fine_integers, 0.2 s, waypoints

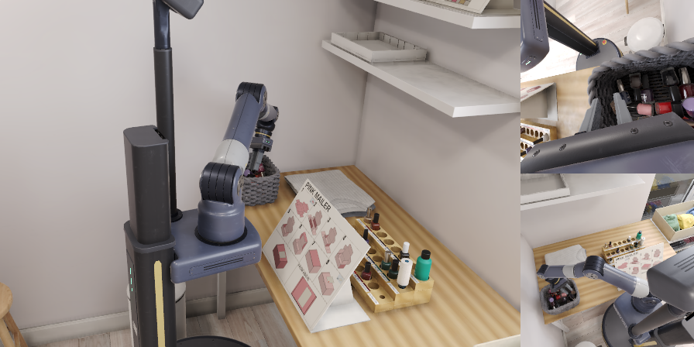R 370 403 151, -42 -33 -84, -7 94 -34, 26. Base. Camera -482 -1271 1034, 42 80 -44, 89 -45 4
37014,40266,15075,-111,-26585,4809,2595,0,0,0

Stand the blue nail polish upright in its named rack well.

35743,41127,8365,-192,-26608,4861,2595,34,-23,0
